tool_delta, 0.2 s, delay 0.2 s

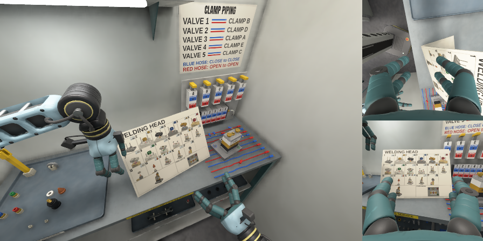R 113 464 205, -51 -7 86, 86 0 51, 112, tips 19 -66 131, 19 66 131, -19 66 131, -19 -66 131. L -207 358 234, 1 100 0, -22 0 97, 51, tips 19 34 131, 19 -34 131, -19 -34 131, -19 34 131. Base. Camera 1476, 0 62 78, 100 0 0

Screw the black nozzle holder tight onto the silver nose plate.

R500500500500500500500t500500500i500500500m500500500r500500500 L594508523500501464501t500500500i500500500m500500500r500500500 B500500500
